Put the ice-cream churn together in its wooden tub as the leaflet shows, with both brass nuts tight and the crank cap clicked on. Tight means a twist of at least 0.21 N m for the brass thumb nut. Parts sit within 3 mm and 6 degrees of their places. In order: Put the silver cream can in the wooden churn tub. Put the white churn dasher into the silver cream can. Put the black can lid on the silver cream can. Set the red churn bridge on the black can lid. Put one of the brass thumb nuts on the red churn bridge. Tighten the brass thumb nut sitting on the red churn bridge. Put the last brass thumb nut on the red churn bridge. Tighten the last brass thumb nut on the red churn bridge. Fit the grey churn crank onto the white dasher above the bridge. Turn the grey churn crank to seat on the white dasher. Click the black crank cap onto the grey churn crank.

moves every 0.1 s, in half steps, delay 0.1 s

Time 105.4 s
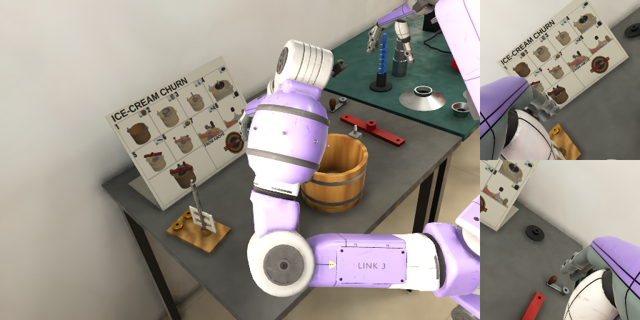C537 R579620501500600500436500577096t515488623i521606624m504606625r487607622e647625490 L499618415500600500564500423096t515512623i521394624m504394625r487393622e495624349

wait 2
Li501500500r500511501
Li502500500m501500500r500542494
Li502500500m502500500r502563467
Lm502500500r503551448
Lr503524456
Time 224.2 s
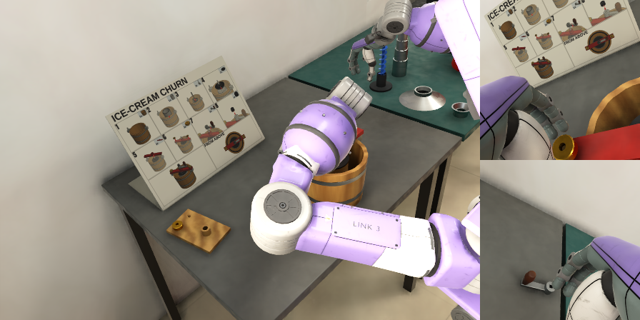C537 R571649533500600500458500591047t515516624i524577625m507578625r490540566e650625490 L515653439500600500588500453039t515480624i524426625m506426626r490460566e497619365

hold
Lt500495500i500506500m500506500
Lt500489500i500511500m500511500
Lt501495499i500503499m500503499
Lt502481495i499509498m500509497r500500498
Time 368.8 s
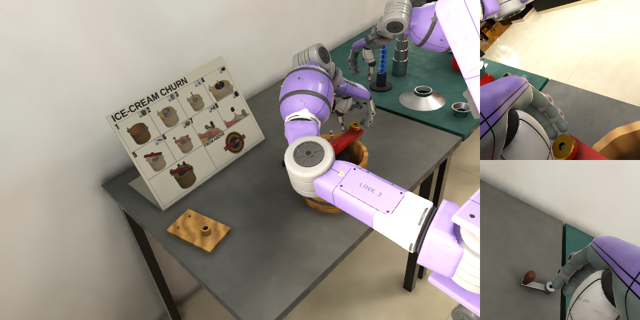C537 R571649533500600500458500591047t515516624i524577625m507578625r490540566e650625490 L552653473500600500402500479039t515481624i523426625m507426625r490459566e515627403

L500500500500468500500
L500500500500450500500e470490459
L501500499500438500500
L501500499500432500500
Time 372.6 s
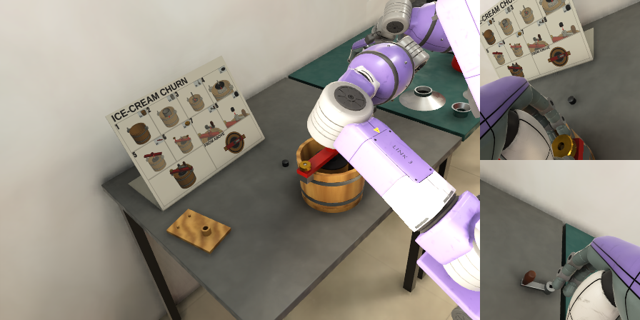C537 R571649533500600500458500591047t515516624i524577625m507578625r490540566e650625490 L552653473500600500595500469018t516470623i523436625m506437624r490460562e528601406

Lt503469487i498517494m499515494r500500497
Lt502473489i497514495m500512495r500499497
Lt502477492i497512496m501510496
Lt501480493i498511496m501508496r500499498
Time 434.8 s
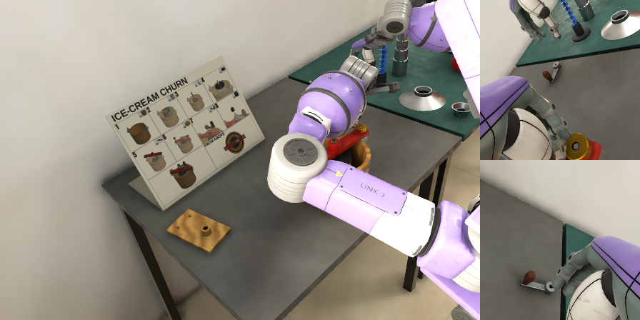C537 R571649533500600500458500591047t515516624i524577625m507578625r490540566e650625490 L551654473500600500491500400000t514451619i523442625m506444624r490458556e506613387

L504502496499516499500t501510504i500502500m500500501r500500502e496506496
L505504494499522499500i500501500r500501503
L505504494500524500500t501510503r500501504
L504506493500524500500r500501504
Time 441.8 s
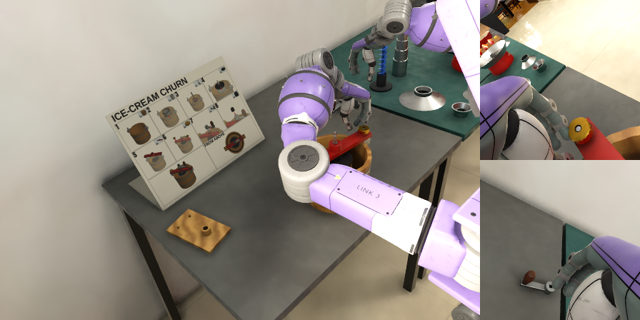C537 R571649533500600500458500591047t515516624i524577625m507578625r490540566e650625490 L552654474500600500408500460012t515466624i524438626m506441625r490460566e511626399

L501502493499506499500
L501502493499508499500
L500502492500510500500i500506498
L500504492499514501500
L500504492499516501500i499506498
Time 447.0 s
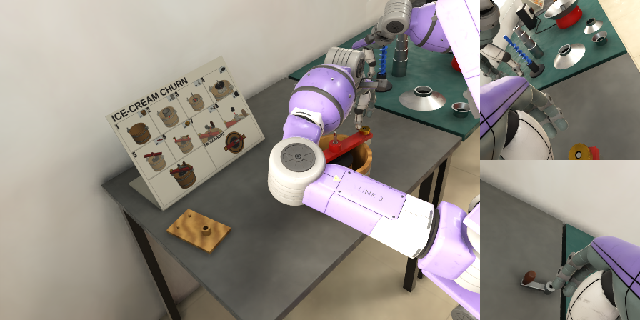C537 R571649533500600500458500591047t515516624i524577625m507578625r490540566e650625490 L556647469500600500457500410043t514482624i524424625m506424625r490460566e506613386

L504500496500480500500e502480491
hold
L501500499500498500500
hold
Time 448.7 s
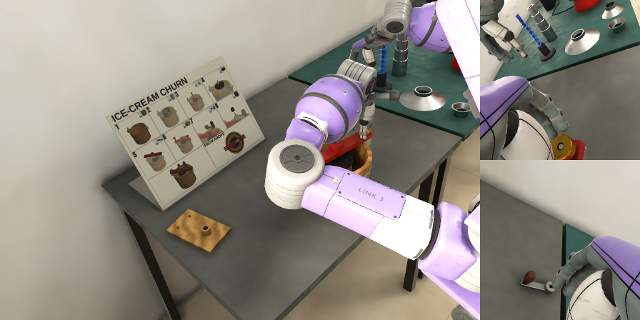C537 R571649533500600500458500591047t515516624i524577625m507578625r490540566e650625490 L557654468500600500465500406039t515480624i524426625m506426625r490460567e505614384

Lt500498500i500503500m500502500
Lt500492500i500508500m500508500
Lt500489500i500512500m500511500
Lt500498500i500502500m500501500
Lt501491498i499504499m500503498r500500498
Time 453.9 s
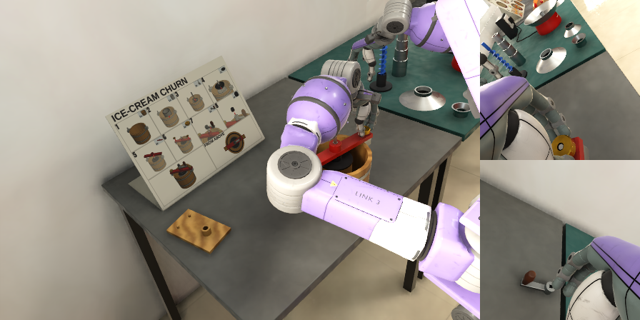C537 R571649533500600500458500591047t515516624i524577625m507578625r490540566e650625490 L557654468500600500438500421019t515469623i523435625m506435625r490457556e504619387

L499500501500510500500t501479493m500511496
L500500500500514500500t501475490i498514495m500513494
L500500500500514500500m500513495
L499500501500514500500t501479492i498512496m500511496
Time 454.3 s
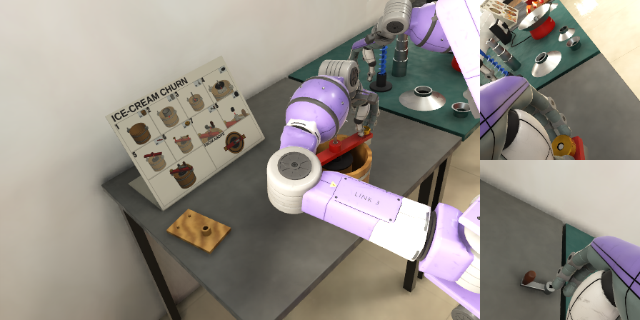C537 R571649533500600500458500591047t515516624i524577625m507578625r490540566e650625490 L557654468500600500431500427019t515469623i524436625m506435624r490457556e505621388

L499500501500512500500i498511497
L499500501500508500500t502477491i498512496
Lt502474490i498514496m499513495
L500500500t502471488i498516495m499515494
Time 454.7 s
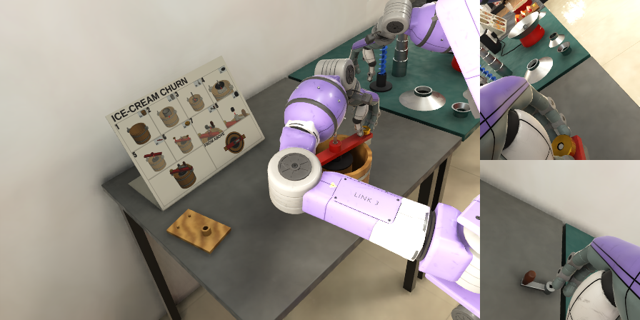C537 R571649533500600500458500591047t515516624i524577625m507578625r490540566e650625490 L556654468500600500427500432019t515469623i524435625m506435625r490457556e505622389

Lt502470487i498517494m499515493
Lt502473489i497515495m500513494
Lt501481493i498510496m500509496
L500500500500504500500
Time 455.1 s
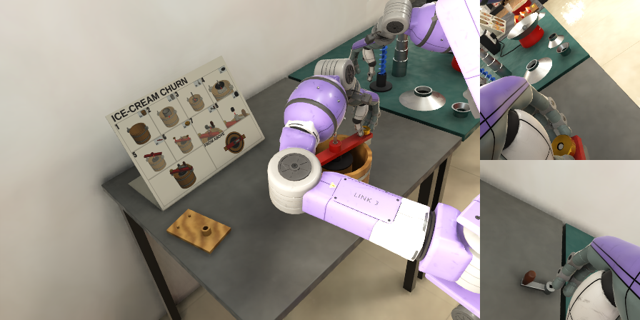C537 R571649533500600500458500591047t515516624i524577625m507578625r490540566e650625490 L557654468500600500427500432019t515469623i524436625m506435624r490457556e505622389

L500500500500506500500i498510497
L500500500500510500500t501480493i498511497m500510496
L500500500500512500500t501479493i498512497m500511496
L500500500500514500500
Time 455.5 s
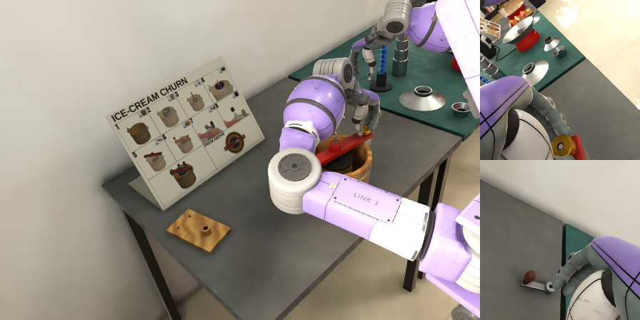C537 R571649533500600500458500591047t515516624i524577625m507578625r490540566e650625490 L557654468500600500422500437019t515469623i523435625m506435624r490457556e506623390

L500500500500514500500
L500500500500512500500
L500500500500508500500
hold
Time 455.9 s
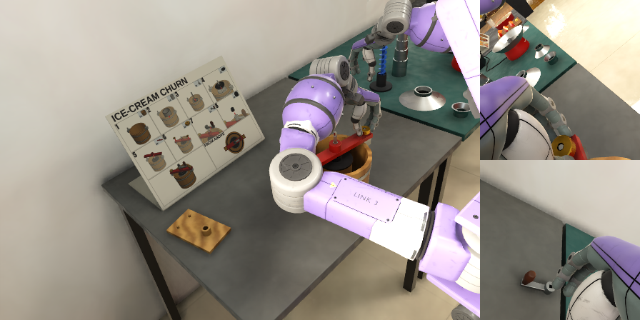C537 R571649533500600500458500591047t515516624i524577625m507578625r490540566e650625490 L557654468500600500417500444019t515470624i524436625m506435625r490457556e506624391

Lt501480493i498510496m500510496
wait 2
L500500500500504500500
L500500500500506500500t501478492i499511497
L500500500500510500500
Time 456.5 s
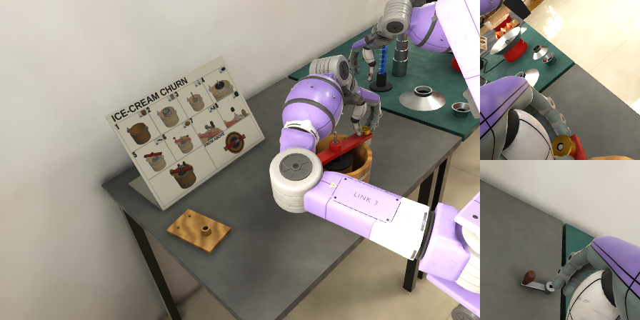C537 R571649533500600500458500591047t515516624i524577625m507578625r490540566e650625490 L557654468500600500416500445019t515470624i523435625m506435625r490457556e506624392

L500500500500514500500e506494508
L500500500500514500500
L500500500500514500500
L500500500500512500500
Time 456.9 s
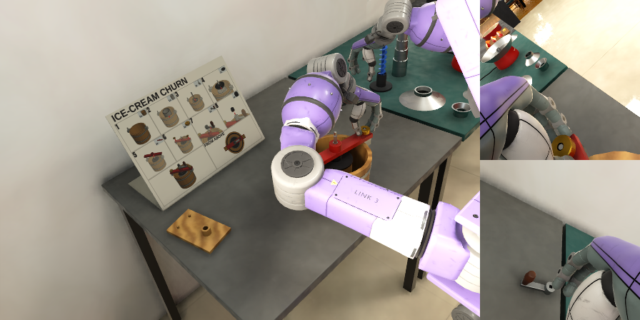C537 R571649533500600500458500591047t515516624i524577625m507578625r490540566e650625490 L556654468500600500412500453019t515469623i524436625m506435625r490457556e508624393

L500500500500508500500
hold
Lt502479493
hold
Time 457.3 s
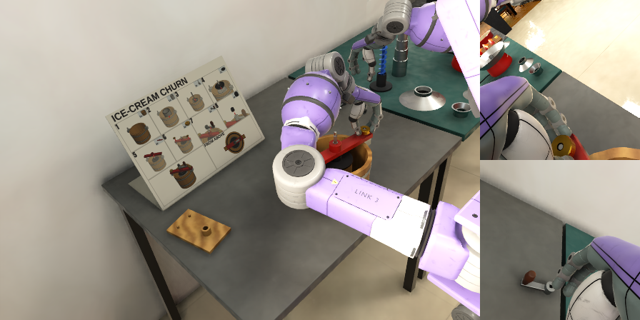C537 R571649533500600500458500591047t515516624i524577625m507578625r490540566e650625490 L556654468500600500409500457019t515470624i524436625m506435625r490457556e508625394

hold
L500500500500504500500
L501500501500508500500
L501500501500510500500
L501500501500512500500
L501500501500514500500t502478492m500511496
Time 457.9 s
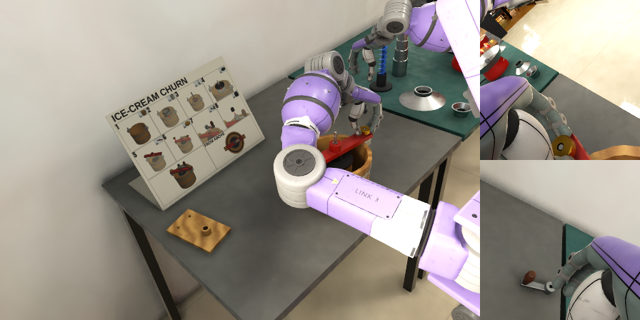C537 R571649533500600500458500591047t515516624i524577625m507578625r490540566e650625490 L557654468500600500407500463019t515470624i524436625m506435625r490457556e509625396

L500500500500514500500t502476491i498512496
L500498500500512500500t503473489i498513495m499513494
L500498500499508501500t503470487i497515495m499514494
hold
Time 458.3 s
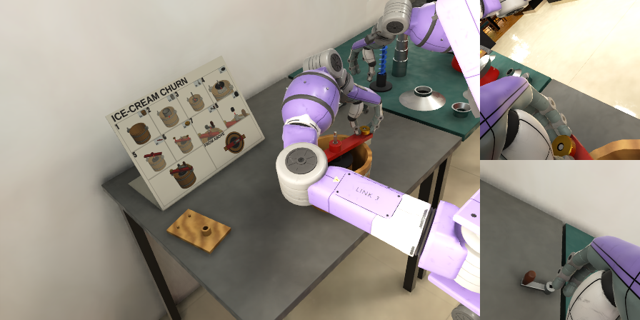C537 R571649533500600500458500591047t515516624i524577625m507578625r490540566e650625490 L556654468500600500404500472019t516469623i524436625m506435624r490457556e510626398

Lt502474490i498514496m500513495
Lt501480493i499511497m500510496
hold
Lt501481493i498510496m500509496
L500500500500504500500t501482494i498510497
L500500500500506500500m500509497
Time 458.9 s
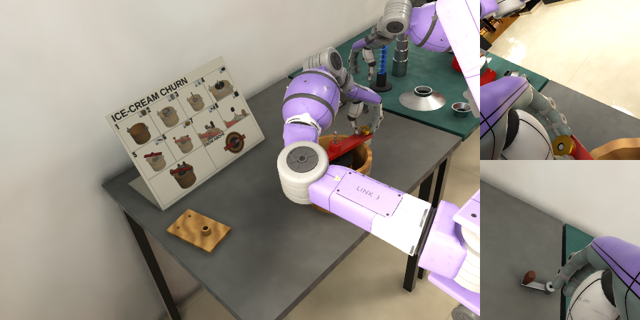C537 R571649533500600500458500591047t515516624i524577625m507578625r490540566e650625490 L556654468499600500404499473019t515470624i524435625m506435625r490457556e511626398

L500500500500510500500t501480493m500510496
L500500500500514500500
L500500500500514500500
L500500500500514500500i498511496
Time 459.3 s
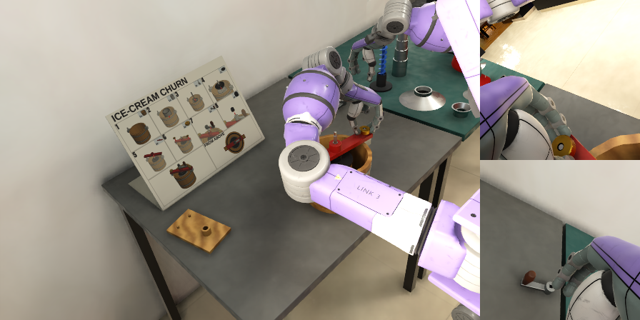C537 R571649533500600500458500591047t515516624i524577625m507578625r490540566e650625490 L556654468500600500402500480019t515470624i523435625m506435625r490457556e512626400

L500500500500512500500
L500500500500508500500t501476491i498513496m499512495
Lt502474490i498514496m499513495
Lt502473489i498514495
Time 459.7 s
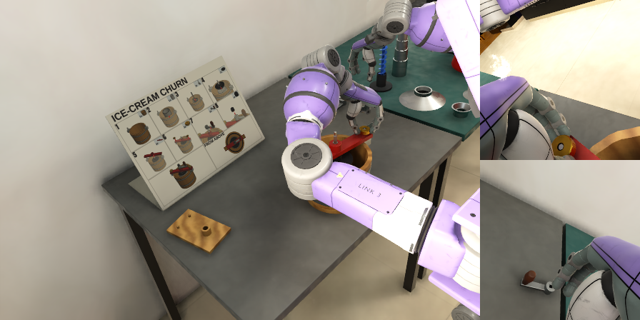C537 R571649533500600500458500591047t515516624i524577625m507578625r490540566e650625490 L556654468500600500401500488021t516470623i523435625m505435625r490457556e513626401

hold
Lt501477491i499512496m500511495
Lt500484495i499508498m500508497
Lt500495498i499503499m500503499
Lt500501500i499500500m500499500
Lt500501500i500499500m500499500
Lt500501500i500498500m500498500
Lt500502500i500498500m500498500
Lt500506500i500494500m500494500r500501502
Lt500508500i500493500m500493500r500501505
Li500495500m501495500r500501505
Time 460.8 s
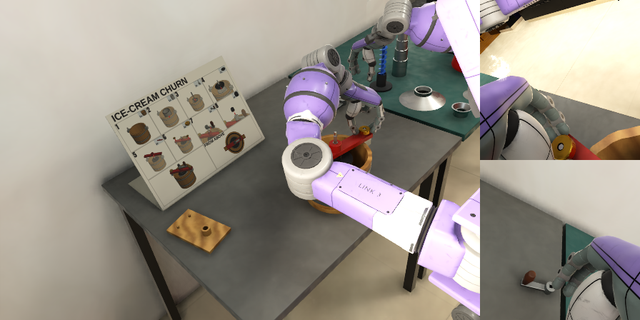C537 R571649533500600500458500591047t515516624i524577625m507578625r490540566e650625490 L556654468500600500401500488033t516477624i523428625m505428625r490458558e513626401

Lr500501506
Lr500501505
Lt499501501r500501504
hold
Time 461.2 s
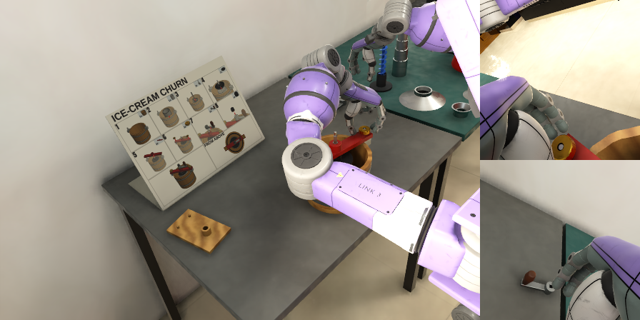C537 R571649533500600500458500591047t515516624i524577625m507578625r490540566e650625490 L556654468500600500401500488039t515481624i523426625m506426625r490460565e513626401

hold
L500500500500488500500r500500501
L501500501500472500500
L500500500500456500500e474492466
L500500500500442500500t501499500
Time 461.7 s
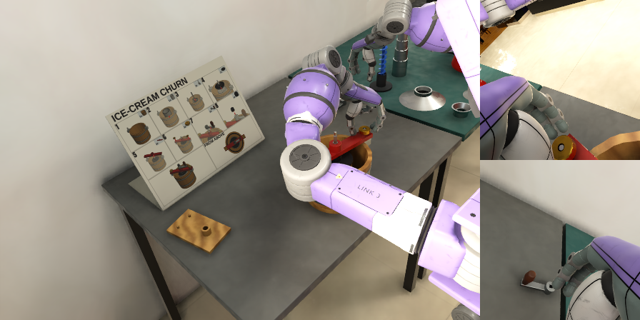C537 R571649533500600500458500591047t515516624i524577625m507578625r490540566e650625490 L557654468499600500405500469039t514481625i523426625m506426625r490460566e510626398

L499500499500438500500
L500500500501436499500e475476453
L500500500501436499500
L501500499501436499500
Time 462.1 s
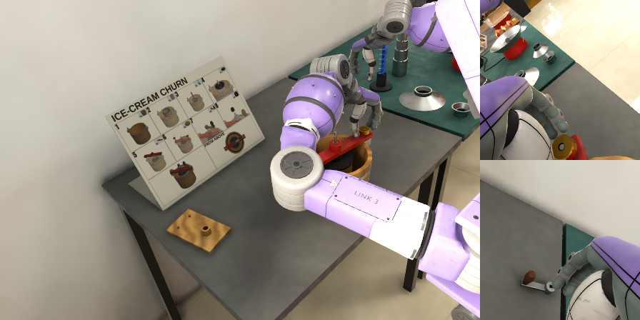C537 R571649533500600500458500591047t515516624i524577625m507578625r490540566e650625490 L557654468499600500425500434039t515480625i523426625m506426625r490460566e505621389

L500500497500436500500
L500500497500438500500
L501500499501436499500e508456488
L501500501501434499500
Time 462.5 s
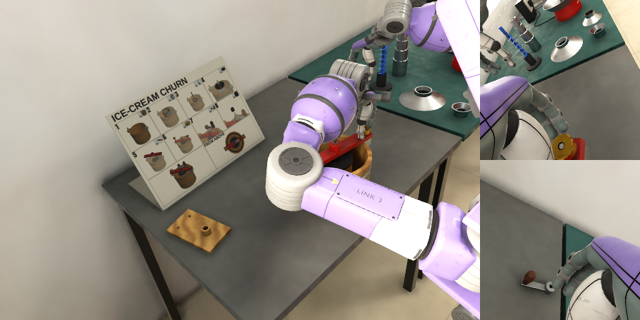C537 R571649533500600500458500591047t515516624i524577625m507578625r490540566e650625490 L557654468499600500469500405039t515480625i523426625m506426625r490460566e505613384

L500498500499436499500
L500498500499438499500
L501500499500436500500
L503500500501438501500e527480530
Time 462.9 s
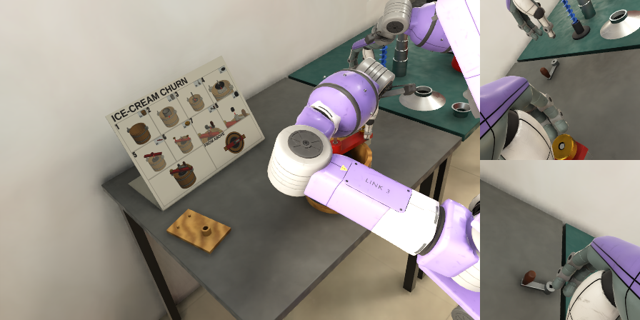C537 R571649533500600500458500591047t515516624i524577625m507578625r490540566e650625490 L557654468500600500509500400039t515480625i523426625m506426625r490460566e509605387

L500500500500450500500
L500500500500464500500
L500500500500480500500
hold
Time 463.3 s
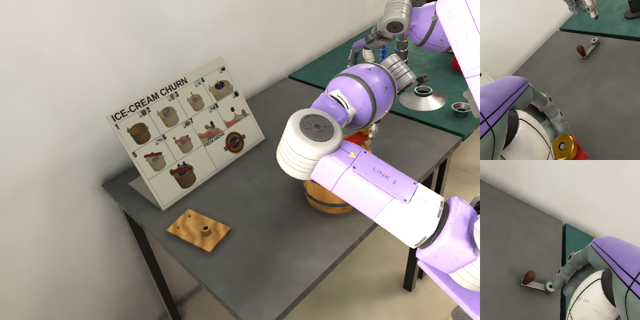C537 R571649533500600500458500591047t515516624i524577625m507578625r490540566e650625490 L557654468500600500541500409039t515480625i523426625m506426625r490460566e513603391

hold
L501500501t500497500i500502500m500502500
L503500503t500491500i500508500m500508500
Lt500488500i500511500m500511500
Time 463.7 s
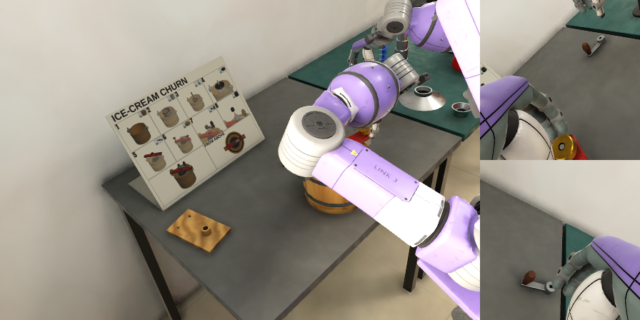C537 R571649533500600500458500591047t515516624i524577625m507578625r490540566e650625490 L557654468500600500542500409029t515475625i523431625m506431625r490460566e513603391

Lt500496499i500501500m500501500
Lt501483495i499507498m500507498r500500498
Lt503468487i498514495m499514494r500500497
L500500500t505459480i498521492m499520491
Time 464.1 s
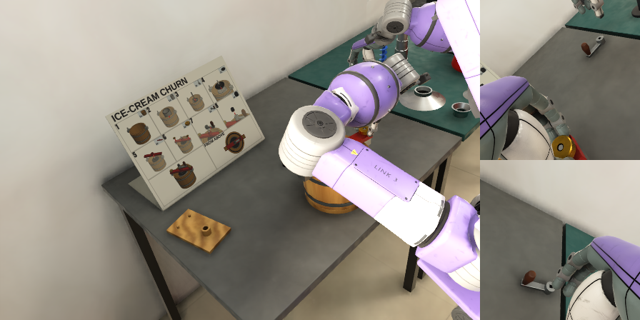C537 R571649533500600500458500591047t515516624i524577625m507578625r490540566e650625490 L557654468500600500542500409020t516470624i523435625m506434625r490459564e514603392

Lt504464482i498518493m499517492r500500497
Lt504463481i498519493m499519491r500500497
Lt503462481
Lt503464482i497517494r500500497
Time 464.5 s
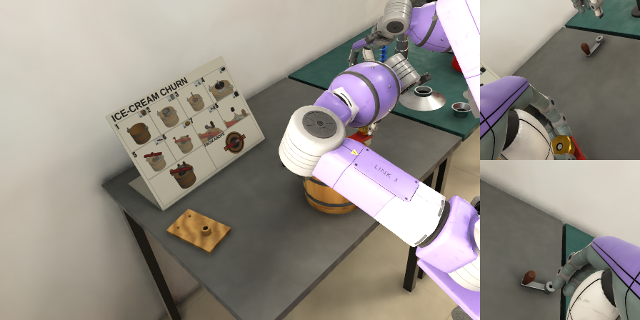C537 R571649533500600500458500591047t515516624i524577625m507578625r490540566e650625490 L557654468500600500542500409017t516468623i525437624m505434624r490459561e514603392

Lt503466484i496515495m500518492
Lt502470487i497513496m500515494r500499497
L497500500500504500500t501472488i497512496
L497500500500508500500t501473489m500514494r500499498
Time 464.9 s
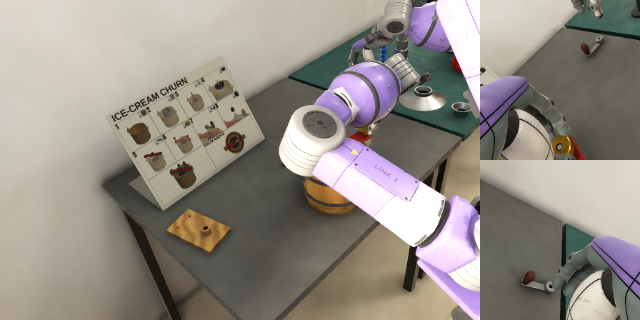C537 R571649533500600500458500591047t515516624i524577625m507578625r490540566e650625490 L557654468500600500541500409018t516469624i524437625m505434625r490459558e513603391

L497500500500514500500t501475490i498511496m500513495r500499498
L497500500500520500500
L497500500500522500500r500499499
L497500500500522500500t500475490
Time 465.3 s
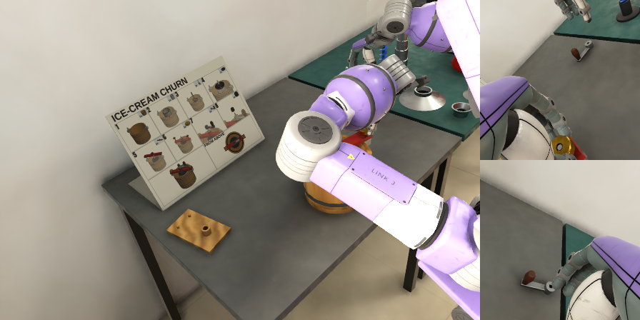C537 R571649533500600500458500591047t515516624i524577625m507578625r490540566e650625490 L557654468500600500529500404018t517469624i524436625m505435624r490458556e511605389

L497500500500518500500
L497500500500512500500t499473489i498512496m501513495
L497500500500508500500
hold
